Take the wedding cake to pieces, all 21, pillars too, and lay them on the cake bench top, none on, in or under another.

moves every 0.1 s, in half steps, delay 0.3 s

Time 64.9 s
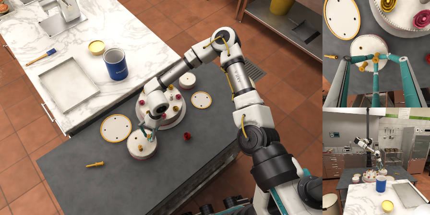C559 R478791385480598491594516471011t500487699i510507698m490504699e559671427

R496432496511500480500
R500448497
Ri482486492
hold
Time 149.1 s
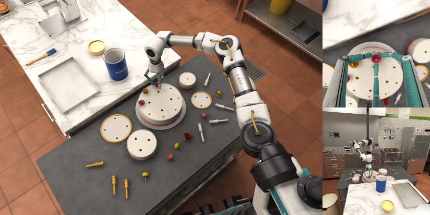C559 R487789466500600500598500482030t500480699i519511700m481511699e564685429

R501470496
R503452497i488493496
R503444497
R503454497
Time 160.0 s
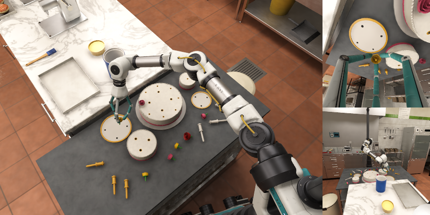C559 R438784403489588454581481445028t500479699i517510699m482511699e533696420

R436554393470522505500
R443554400473522505500
R461556430480518503500
R480558462487510502500
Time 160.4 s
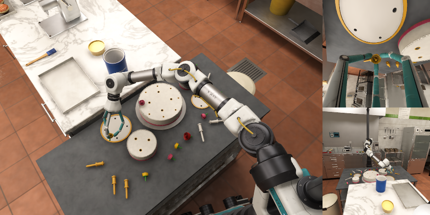C559 R426793384482579441574471439028t500479699i517510699m482511699e524703414

R497550494
R506536511
R509518514500502503500
hold
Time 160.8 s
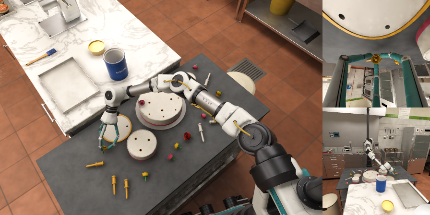C559 R419803373476571434569465437028t500479699i517510699m482511699e519712408

hold
hold
hold
R503494497t500501500i499500500m501499500
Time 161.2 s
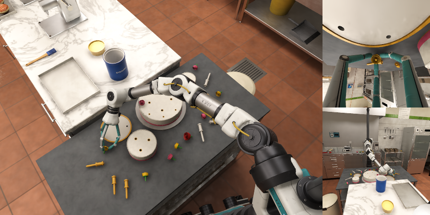C559 R419806375474570434569466436028t500479699i517510699m482511699e518716407

R504492498t500499500i500499500m500500501
R504490498i501500500m499500500
R504484498t500498500i502501500m499501500
R506468500501500499500t500498500i502502500m498501499
R509450505503500497500t500496500i504503500m497502500
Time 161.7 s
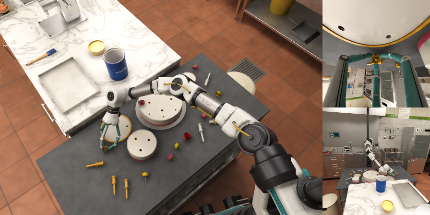C559 R419806375474571434569466436029t500479699i518510699m481511699e519716407

R525436526511498497500t500491500i508505500m492505500
R544432550520494494500t500487500i512507500m487507501
R563436570529492492500t500489500i510506500m490505500
R575442581532492489500m495503500
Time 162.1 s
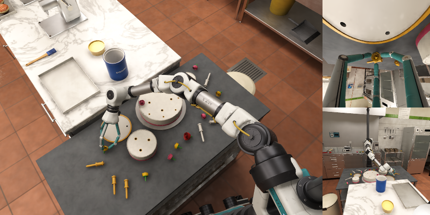C559 R419802375475571435569466436035t500476699i521512699m479512699e520713409

R579446585535492489500m499501500
R580448587535492489500
R579450588535492489500
R578450590535492489500
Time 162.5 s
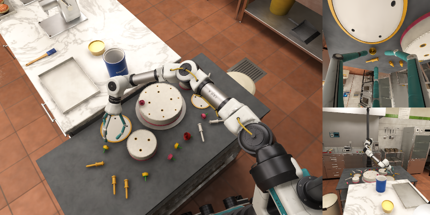C559 R428793386479581445570472434063t500462699i533519699m467519699e527702416

R576450588536492488500
R578452587536490488500
R578456587536490488500
R579464588536492488500
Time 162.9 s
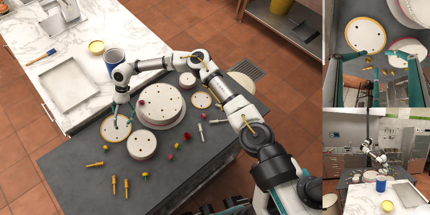C559 R442785403486591462571482432064t500462699i533519699m467519699e537694422

R578480590536492488500
R576500585535492489500
R559516566528494491500
R541524544520496494500
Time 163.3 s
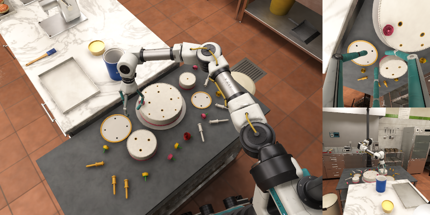C559 R455779420494598481574492433064t500462699i533519699m467519699e546689426

R522518521
R510508507504498498500
hold
hold
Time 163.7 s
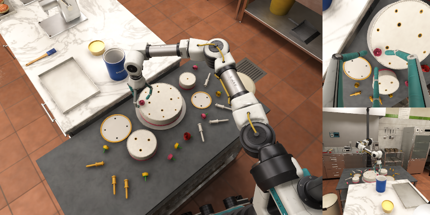C559 R466780434499600498576499435064t500462699i533519699m467519699e552686427

hold
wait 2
R503518497t500505500i495497500m505497500
R503538494t500511500i491495500m509494500
R503544494t500511500i490494500m510494500
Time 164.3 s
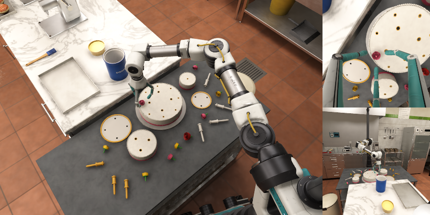C559 R467782436500600500577500436064t500462699i533519699m467519699e553686427

R501532496t500511500i490494500m510494500
R503516497t500511500i490494500m510494500
Rt500501500i498499500m502499500
Rt500505499i493496498m507496498
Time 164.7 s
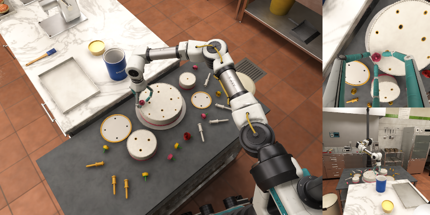C559 R467788435500600500577500436041t500473699i523513699m477513699e551687427

R503496497t500509497i488493496m511494496
R503484497t500511497i486492496m513493496
R503468497i487493495
R503450497t500505498i491495497m508495497
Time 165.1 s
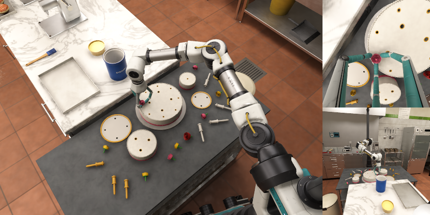C559 R467789435500600500577500436028t500479699i518510699m483510699e551687427

R503442497
R503454497
Rt500506499
hold
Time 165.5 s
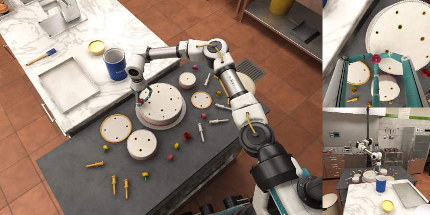C559 R467784435500600500577500436027t500480698i517510699m483509699e552687427

hold
hold
R481498479503498506500t500505499i493496498m507497498
R456500456507494513500t500504499i494497498m505498498
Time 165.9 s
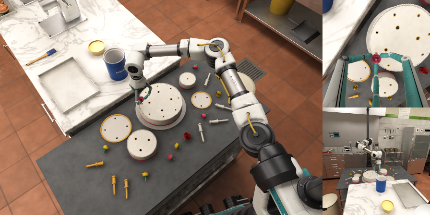C559 R467780435500600500577500436027t500480699i517510699m483509699e553686427

R430502431513490521500t500503500i495498499m504498499
R414506416516488526500t500502499i496498499m503498499
R407512409519486529500
R405518408518486531500
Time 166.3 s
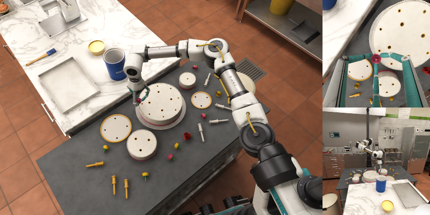C559 R462781432496600502578504437027t500480699i518510699m483510699e552686427

R405524408518484531500m504499499
R407530407518486531500
R407534409518486531500e433526472
R405536408518486531500e427524467
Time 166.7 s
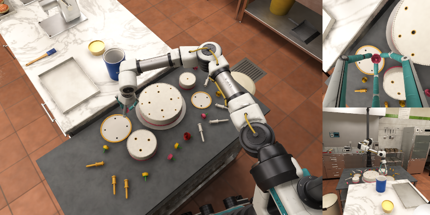C559 R444783418479597512580524445028t500479699i518510699m482510699e545689425

R404534409518484531500t500502500i496498499m503498499
R404532409518484531500
R405534411518486531500
R407536409518486531500
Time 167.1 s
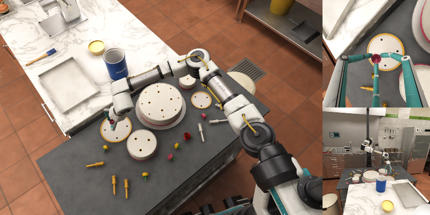C559 R426790404462591519579542455028t500479699i518510699m483510699e534693421

R410538409518486531500
R415538415516486529500
R442546437512490522500
R469550460509494514500
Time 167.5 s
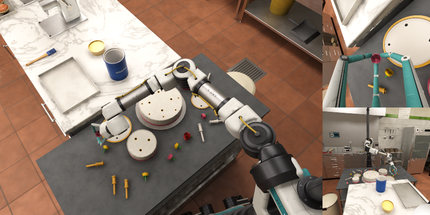C559 R408795389445580524573560467028t500479699i518510699m482510699e521699412

R498546482504498507500
R514534488
R517520494
R513506495
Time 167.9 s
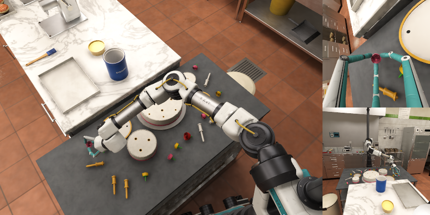C559 R397803380435572526567570475028t500479699i518510699m482510699e511706403

hold
hold
hold
R503496500t500502500i498499499m502500500
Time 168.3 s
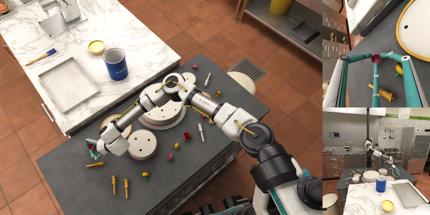C559 R399807379434571526567570476028t500479699i518510699m482509699e511708402

R503494500t500501500i499500500m501500500
R503490500t500499500i501500500m499500500
R501484499t500498500i501501500m499500500
R503466500t500498500i502501500m498501500
R504444501500500497500t500497500i502501500m498501500
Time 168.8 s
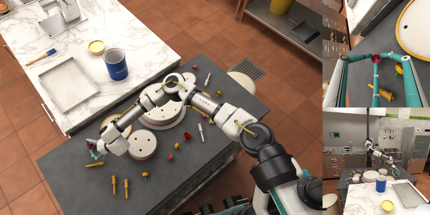C559 R399807379435571526567570476029t500479699i518510699m482510699e511708402

R510410504495500487500t500494500i506503500m494504500e515460522
R514386508491500475500t500489500i510506500m490506500e518450525
R519370515486500465500t500485500i513508500m487508500e515446522
R522368523483500459500t500483500i515509500m485509500
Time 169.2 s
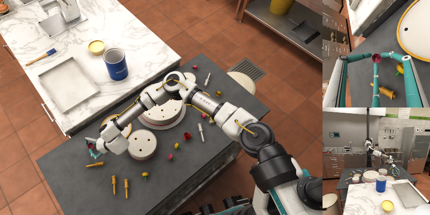C559 R399803379435571526567570476034t500476699i520512699m480511699e512706404

R528368526482500455500t500489500i510506500
R533374529482500455500
R533394523483498462500
R530420517488498472500
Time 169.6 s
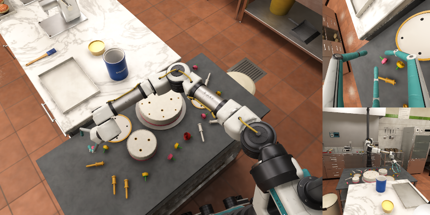C559 R403784381448583521578556471068t500458699i535520700m465520699e515698408

R520452511492500482500
R510476504497500492500
hold
hold
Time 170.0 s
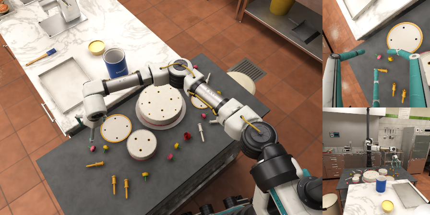C559 R409766385468594513588534467080t500453699i540523700m460523699e515693408

R504496498
hold
hold
hold
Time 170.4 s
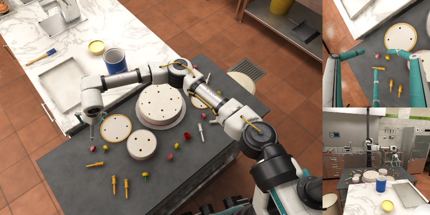C559 R411764386472595511589530467080t500453699i540523700m460523699e514692408

hold
hold
hold
hold
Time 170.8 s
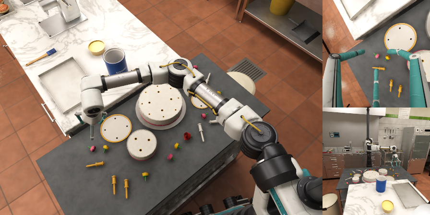C559 R411764386472595511589531467080t500453699i540523700m460523699e514692408

hold
hold
hold
hold
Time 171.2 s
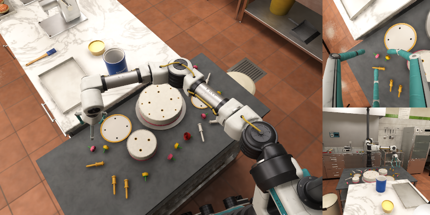C559 R411764386472595511589531467080t500453699i540523700m460523699e514692408

done
